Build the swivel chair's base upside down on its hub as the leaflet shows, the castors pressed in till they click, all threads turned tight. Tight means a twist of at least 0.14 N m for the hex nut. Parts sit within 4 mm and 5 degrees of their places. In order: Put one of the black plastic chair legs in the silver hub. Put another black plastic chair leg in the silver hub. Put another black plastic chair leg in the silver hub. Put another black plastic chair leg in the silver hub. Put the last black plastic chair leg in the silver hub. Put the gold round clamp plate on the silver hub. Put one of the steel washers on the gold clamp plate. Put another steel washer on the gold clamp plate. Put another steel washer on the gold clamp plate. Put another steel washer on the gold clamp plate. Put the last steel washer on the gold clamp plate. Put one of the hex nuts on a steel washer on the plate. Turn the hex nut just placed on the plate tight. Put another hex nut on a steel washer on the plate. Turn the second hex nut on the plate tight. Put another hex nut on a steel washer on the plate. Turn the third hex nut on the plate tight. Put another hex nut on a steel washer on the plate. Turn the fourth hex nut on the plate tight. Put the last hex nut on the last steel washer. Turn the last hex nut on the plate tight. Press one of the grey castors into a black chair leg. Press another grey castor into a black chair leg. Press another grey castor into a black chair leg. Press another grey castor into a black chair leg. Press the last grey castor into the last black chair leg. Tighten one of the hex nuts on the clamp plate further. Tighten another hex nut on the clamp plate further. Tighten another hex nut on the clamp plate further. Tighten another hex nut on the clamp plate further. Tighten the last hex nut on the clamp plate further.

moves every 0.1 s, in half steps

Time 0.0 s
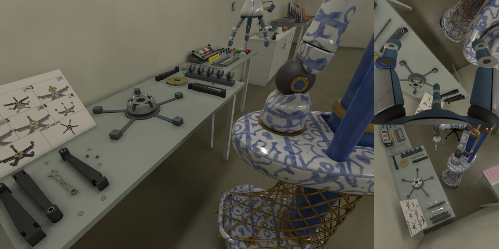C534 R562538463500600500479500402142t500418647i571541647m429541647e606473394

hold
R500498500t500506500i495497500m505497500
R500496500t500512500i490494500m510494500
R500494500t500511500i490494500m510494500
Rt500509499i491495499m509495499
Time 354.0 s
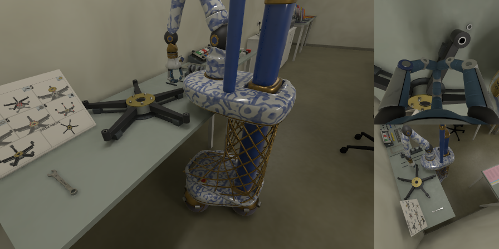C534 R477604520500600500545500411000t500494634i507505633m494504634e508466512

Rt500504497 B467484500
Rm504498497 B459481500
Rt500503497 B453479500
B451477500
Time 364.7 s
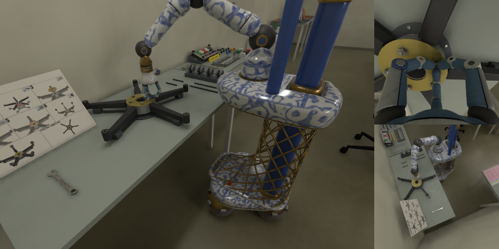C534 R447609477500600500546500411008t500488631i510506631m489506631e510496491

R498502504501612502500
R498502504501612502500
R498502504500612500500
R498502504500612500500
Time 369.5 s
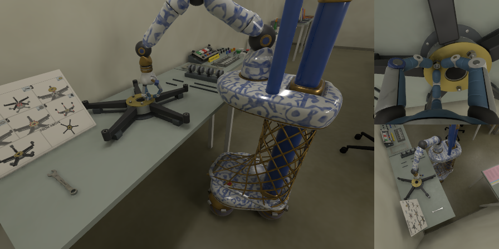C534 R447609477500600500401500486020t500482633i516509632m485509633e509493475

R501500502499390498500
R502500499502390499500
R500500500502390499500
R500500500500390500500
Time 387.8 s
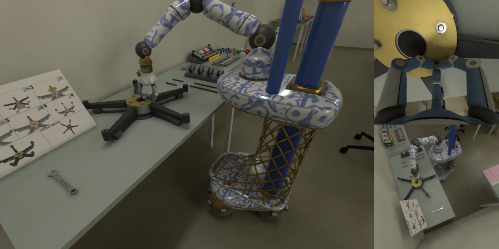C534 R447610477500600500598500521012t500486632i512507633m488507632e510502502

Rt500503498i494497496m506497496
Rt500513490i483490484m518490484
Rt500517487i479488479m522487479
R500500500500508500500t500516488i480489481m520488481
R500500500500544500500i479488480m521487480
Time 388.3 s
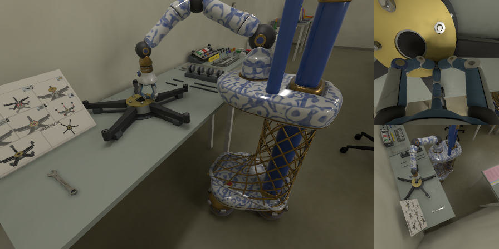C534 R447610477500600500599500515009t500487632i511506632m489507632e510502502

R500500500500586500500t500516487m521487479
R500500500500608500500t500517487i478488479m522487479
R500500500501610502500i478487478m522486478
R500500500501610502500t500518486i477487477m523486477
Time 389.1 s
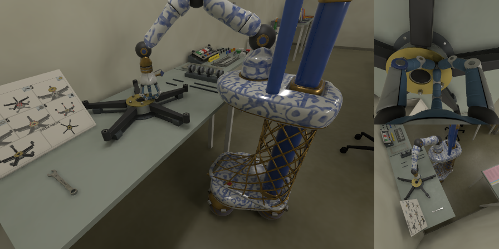C534 R447610477500600500516500401009t500487632i511506632m489507632e509496489

R500498503500612500500t500520484i475485473m525484473
R500498503501612502500
R500498500501610502500t500520483i474485471m525483471
R500498500500610500500
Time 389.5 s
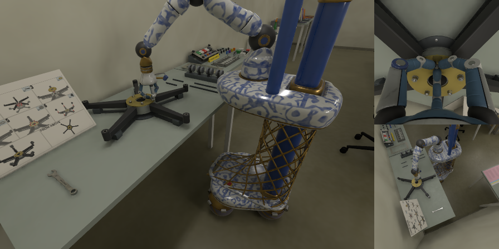C534 R447610477500600500440500420009t500488632i511506632m490507632e509494482

R500498503498612501500t500521481i473485469m526483469
R500498503500610500500
R500498503501610502500i472484468m526482468
R500498503501610502500
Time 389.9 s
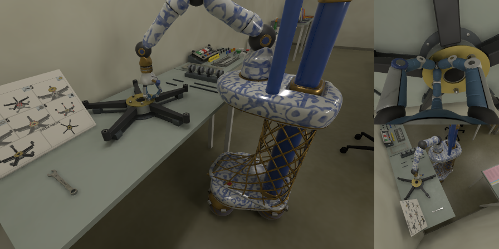C534 R447610477500600500401500489009t500488632i512506632m490507632e509494475

R500498503500610500500
R500498503500610500500
R500496503501612502500
R498496501501612502500
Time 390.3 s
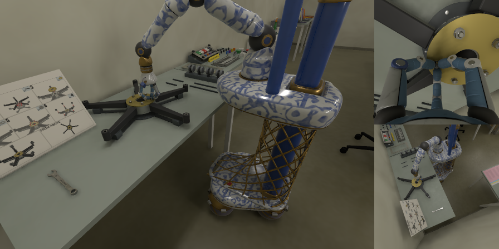C534 R447610477500600500417500556009t500487632i512505633m490507632e509494468

R498498501500610503500t500522480i471485467
R498498501500610503500
R498498501500610500500
R498498501500612500500i471489467m524481469e500514458
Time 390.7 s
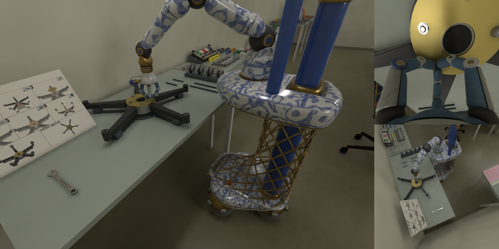C534 R447610477500600500493500600008t500488632i512503632m492507632e509496461

R498498501500610500500
R498498501501610502500
R498498501501612502500
R497496502500610500500m524480468
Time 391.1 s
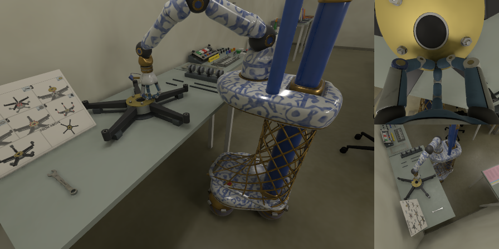C534 R447610477500600500560500580008t500488632i512503632m491508632e509499453

R497496502500610500500
R497496502500610500500
R497496502501604502500t500517486i477490477m521485477
R497496502501570502500t500506496i490496494m508493494
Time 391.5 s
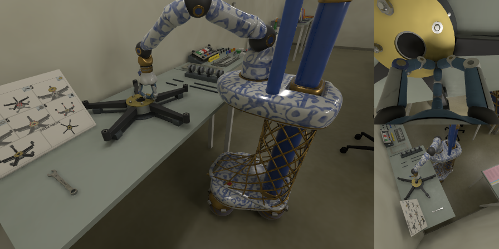C534 R447610477500600500600500508007t500489632i511504632m491508632e509502448

R497498502500526500500t500499500i500499500m500499500
R498498504500468500500t500498500i501500500m499500500
R500500503502422499500t500497500i502500499m498500499
R501502502502398499500t500496500i503501499m499500499
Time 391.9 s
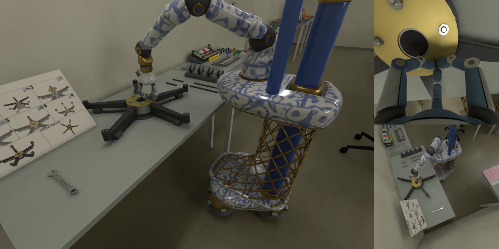C534 R447610477500600500593500536011t500486632i512504632m489509633e509501449

R501502502502394499500t500495500i505503500m497502499
R501500502499394498500i504504500m496502499e500488524
R500500500499396498500m496501500
R502500499502396499500i500502500m498499500
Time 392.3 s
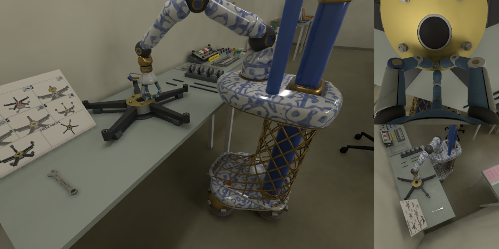C534 R446610477500600500542500591020t500482632i516508632m485510632e509499454

R502500499502396499500
R500500500500396500500
R500500500499396498500i500501500
R503500500499396498500
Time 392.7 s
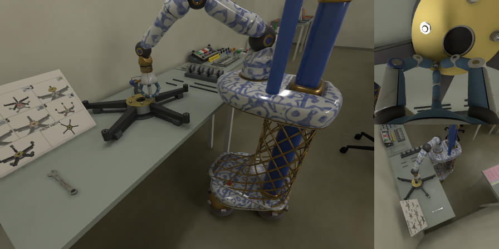C534 R447610477500600500468500595020t500482632i516509632m484509632e509496461

R500498500500404500500
R500498500500438500500
hold
hold
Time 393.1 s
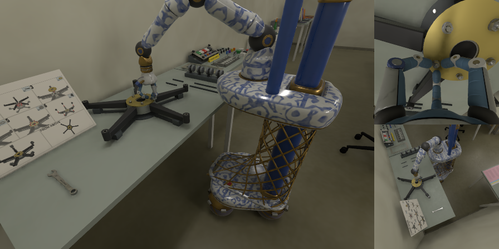C534 R447610477500600500435500576020t500482632i516509632m484509632e509495465

hold
hold
hold
R500502500
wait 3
R502502499
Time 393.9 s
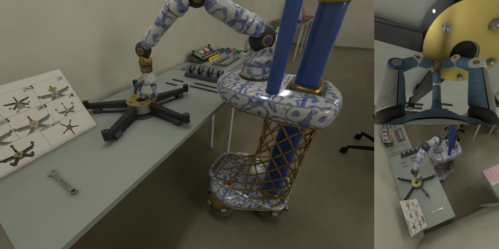C534 R447610477500600500436500577020t500482632i516509632m484509632e509495465

R503504498500502500500
R503502498500514500500
R500500500500524500500
R500500500500518500500
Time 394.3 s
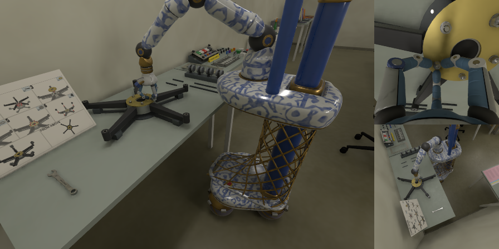C534 R447610477500600500443500582020t500482632i516509632m484509632e509495464

hold
hold
R500498500t500502500i498499500m502499500
Rt500505500i496498500m504498500
hold
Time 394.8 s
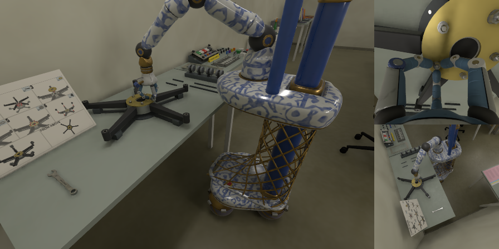C534 R447610477500600500445500584016t500484632i514508632m486508632e509495464

Rt500504500i496498500m504498500
Rt500504500i496498500m504498500
Ri496498500m504497500
Rt500503498i494496496m506496496
Rt500512490i483490484m517490484
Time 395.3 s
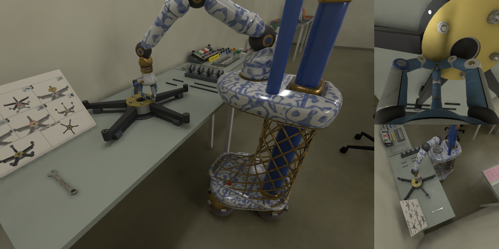C534 R447610477500600500445500584008t500488633i511506633m489506633e509495464

Rt500520482i474485470m526485470
Rt500521480i473484467m527484467
R500500500500504500500
R500500500500520500500
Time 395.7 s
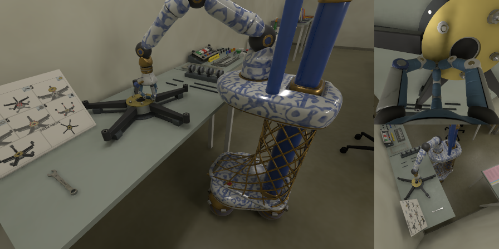C534 R447610477500600500446500584007t500489632i511506632m490506632e509495463

R500500500500536500500m527484468
R500500500500544500500
R500500500500546500500
R500500500498548501500
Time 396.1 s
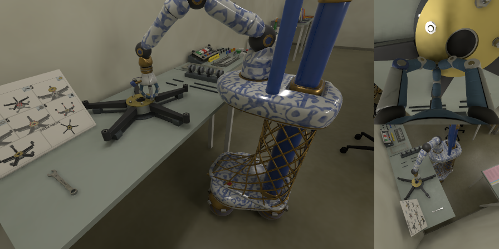C534 R447610477500600500473500596007t500489632i511506632m490506632e509496461

R501500502501548502500
R501500502501546502500
R500500500500544500500
R501500502500534500500
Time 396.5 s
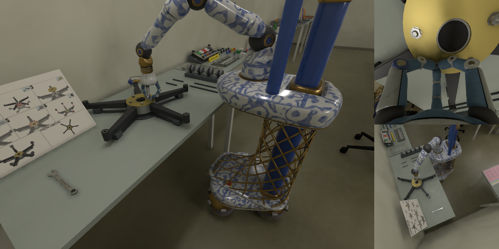C534 R447610476500600500507500600007t500489632i511506632m490506632e509497458

R501500502500520500500
R501500502500510500500
hold
hold
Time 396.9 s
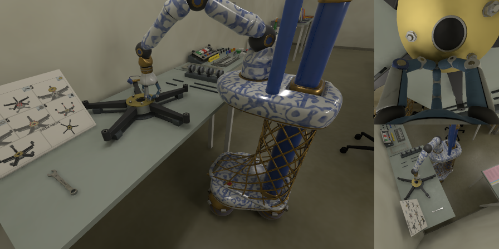C534 R447610476500600500516500599007t500489632i511506632m490506632e509497457

R501500502500518500500
R501500502500538500500
R501500502500548500500
R501500502500548500500
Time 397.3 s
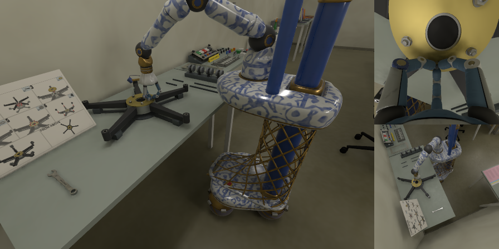C534 R447610476500600500537500593007t500489632i511506632m490506632e509498456

R501498502500548500500
R501498502501548502500
R501498502501536502500
R501498502500522500500
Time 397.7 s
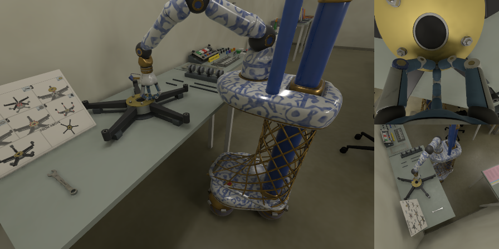C534 R447610476500600500563500577007t500489632i511506632m490506632e509499453

hold
R501498502500506500500
hold
hold
